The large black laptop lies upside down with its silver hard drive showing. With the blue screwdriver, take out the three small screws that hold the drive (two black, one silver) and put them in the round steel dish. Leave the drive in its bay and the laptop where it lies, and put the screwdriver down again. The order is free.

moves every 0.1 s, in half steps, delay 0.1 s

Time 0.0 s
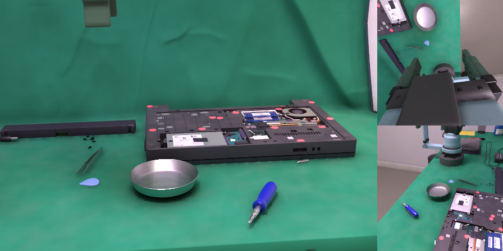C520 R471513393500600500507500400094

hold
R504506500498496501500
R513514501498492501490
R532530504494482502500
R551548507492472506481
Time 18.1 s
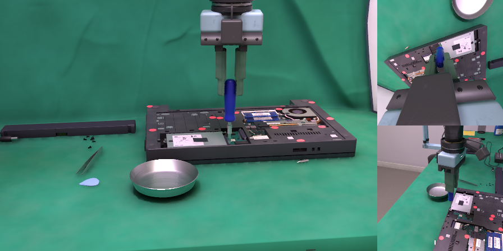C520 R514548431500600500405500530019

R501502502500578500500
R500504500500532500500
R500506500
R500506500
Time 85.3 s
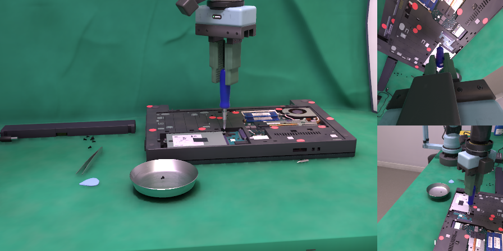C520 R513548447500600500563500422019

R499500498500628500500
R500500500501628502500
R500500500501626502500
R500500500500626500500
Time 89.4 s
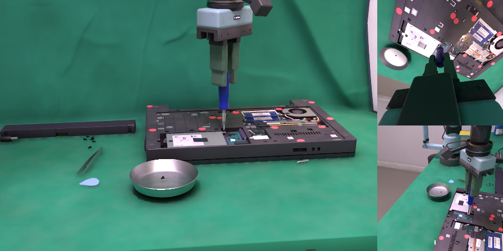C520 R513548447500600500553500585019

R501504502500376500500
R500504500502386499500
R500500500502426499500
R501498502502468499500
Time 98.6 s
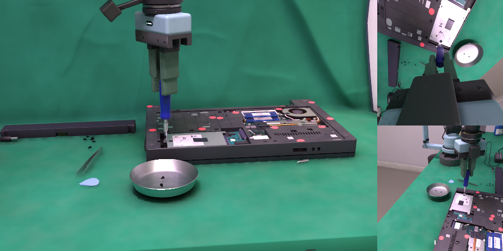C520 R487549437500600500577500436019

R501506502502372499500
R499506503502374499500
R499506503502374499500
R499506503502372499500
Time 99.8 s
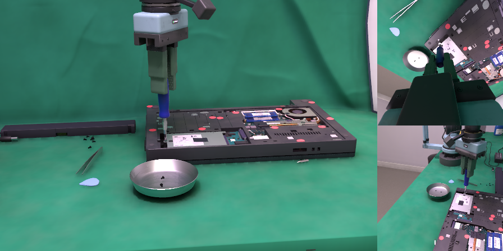C520 R486548437500600500564500577019

R502498499500624500500
R500500500500626500500
R500500500500626500500
R500500500500626500500
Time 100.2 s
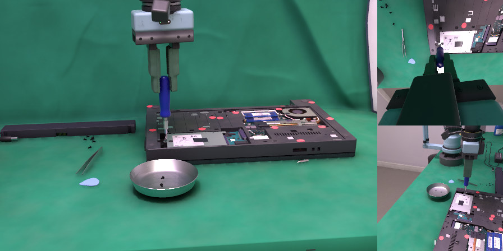C520 R487548437500600500600500501019

R502500499500626500500
R502500499500626500500
R501500497500626500500
R499500498500626500500
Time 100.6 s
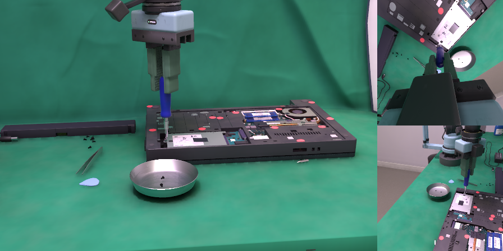C520 R487548437500600500565500424019

R499500498500628500500
R500500500500626500500
R500500500500626500500
R500500500500626500500
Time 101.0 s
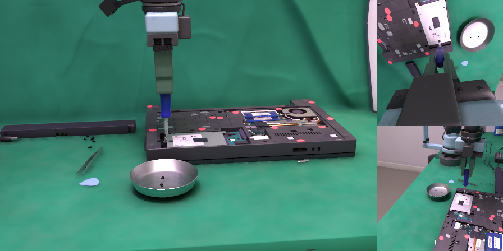C520 R487548437500600500482500402019

R499500498502628499500
R499500498502626499500
R498500501500628500500
R498498501500626500500
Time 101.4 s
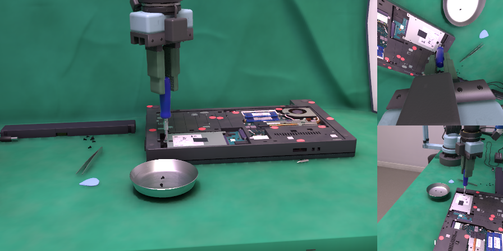C520 R487548437500600500412500452019

R498498501500626500500
R498500501500626500500
R498500501500620500500
R500502500500576500500
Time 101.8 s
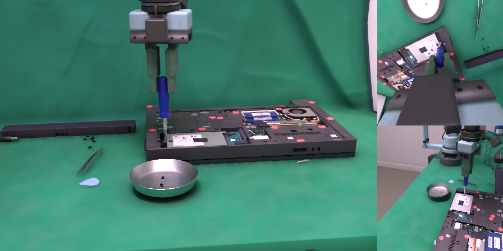C520 R486548437500600500407500536019

R500504500500532500500
R500506500
R500506500
hold
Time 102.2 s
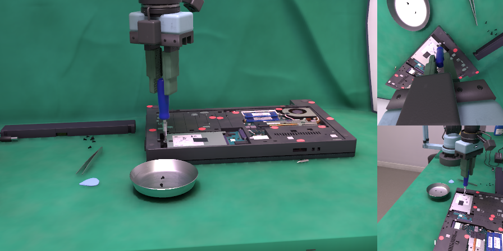C520 R486549437500600500412500548019

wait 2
R500504500500450500500
R502504499500402500500
R502504499500376500500
R502504499500374500500
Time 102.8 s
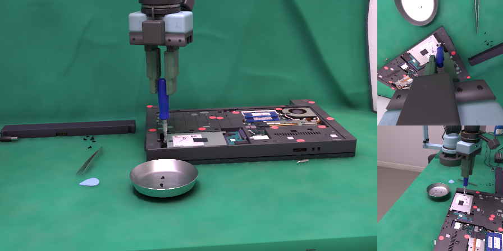C520 R486549437500600500400500509019

R502504499500372500500
R503504501500372500500
R503504501500370500500
R503504501502372499500
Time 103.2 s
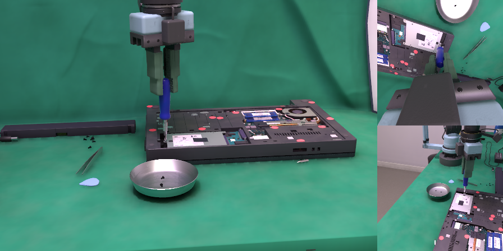C520 R487549437499600500430499429019

R503504501502370499500
R501504502502372499500
R501504502501372497500
R501504502501372497500
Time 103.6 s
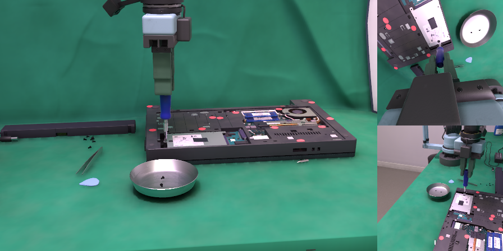C520 R487549437499600500510500401019

R501504502500370500500
R501504502500372500500
R501504502500372500500
R499504503502372499500
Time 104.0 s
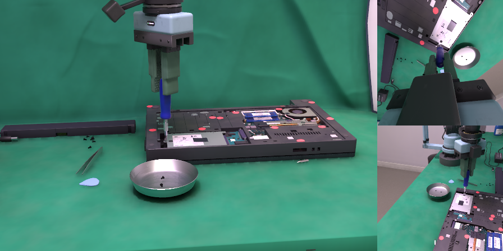C520 R487549437500600500584500445019

R499504503502372499500
R499504503502372499500
R498504501500372500500
R498504501500372500500
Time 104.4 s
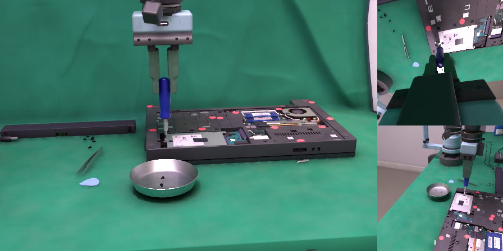C520 R487549437500600500596500529019

R500504500502370499500
R500502500500380500500
R500500500500420500500
R500496500500474500500
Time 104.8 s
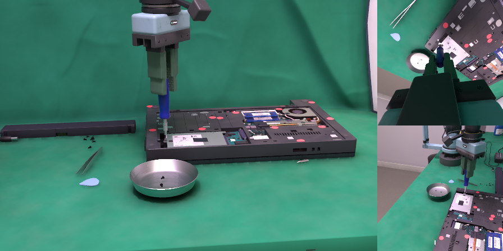C520 R486549437500600500542500591019

R500494500502542499500
R500496500502594499500
R500498500500620500500
R502500499498624501500
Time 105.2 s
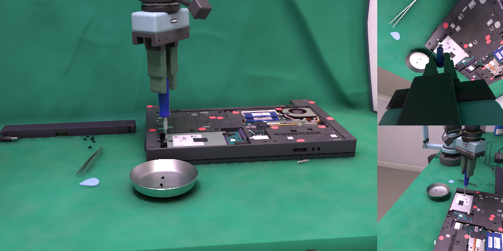C520 R486548437500600500572499570019

R503500501500624500500
R501500502500624500500
R500500500500626500500
R502500499500626500500
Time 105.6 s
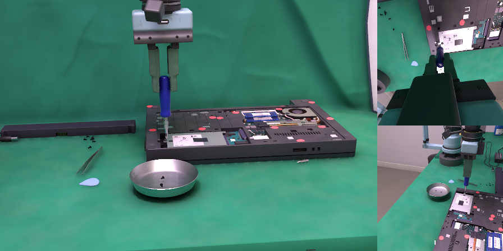C520 R487548437500600500600500490019

R502500499500626500500
R501500497500626500500
R499500498500628500500
R499500498500628500500
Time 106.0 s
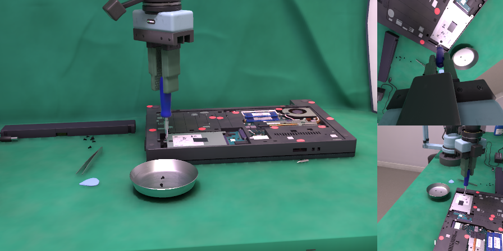C520 R487548437500600500556500417019

R500500500500626500500
R500500500502626499500
R499500498502626499500
R499500498500626500500
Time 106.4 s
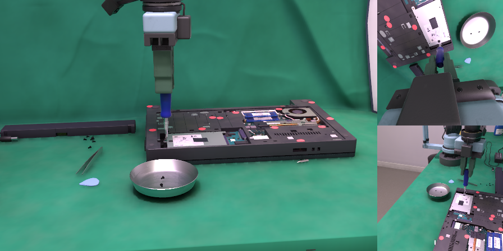C520 R487548437500600500471500404019

R498500501500626500500
R498498501500626500500
R498498501500628500500
R500500500500628500500
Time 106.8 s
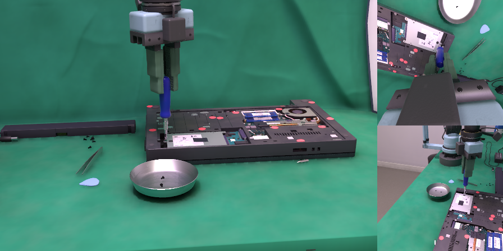C520 R487548437500600500408500461019

R500500500500626500500
R498500501500618500500
R498502501500576500500
R500504500500532500500
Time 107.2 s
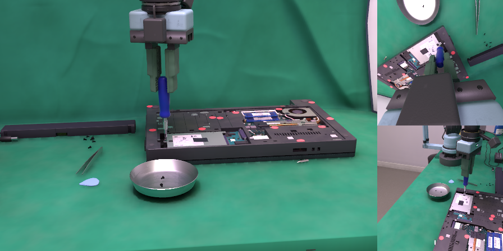C520 R486548437500600500409500542019

R500506500
R500506500
R500504500500500500500
hold
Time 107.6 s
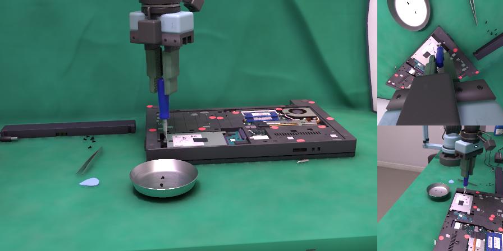C520 R486549437500600500412500548019

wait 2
R500504500500452500500
R502504499500402500500
R502504499500376500500
R502504499500372500500
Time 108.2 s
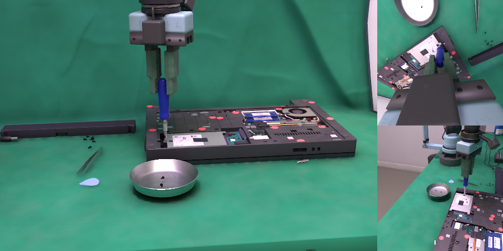C520 R486549437500600500400500508019

R502504499500372500500
R502504499500372500500
R502504499500374500500
R503504501499374498500
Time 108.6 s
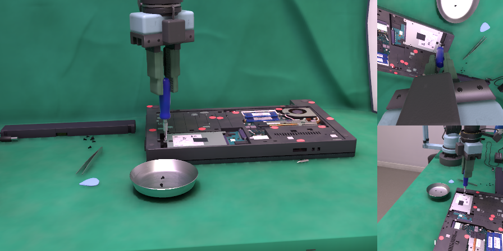C520 R487549437500600500431500428019

R503504501499372498500
R503504501500372500500
R503504501502372499500
R501504502502372499500
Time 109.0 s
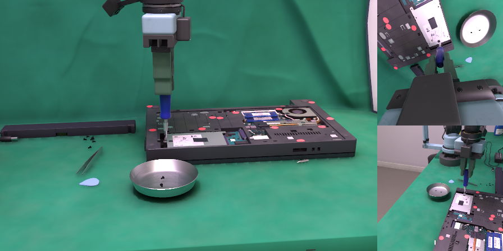C520 R487549437499600500511500401019

R501504502501370497500
R501504502501372497500
R501504502502372499500
R501504502502372499500
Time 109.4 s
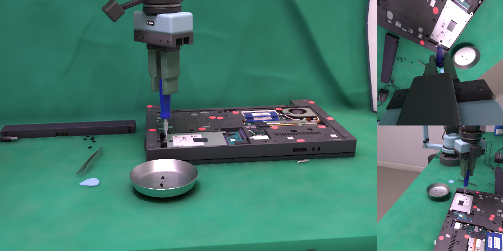C520 R487549437500600500583500445019

R501504502502372499500
R499504503501370497500
R498504501501370497500
R498504501502372499500
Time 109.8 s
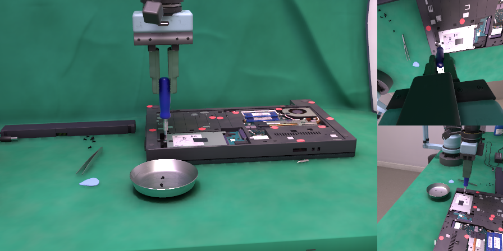C520 R487549437500600500595500530019

R500504500500374500500
R500504500500382500500
R500500500500420500500
R500496500500472500500
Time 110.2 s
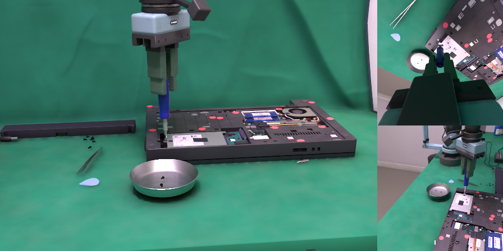C520 R486549437500600500543500590019

R501496502500540500500
R501496502500594500500
R500498500500620500500
R502498499500624500500
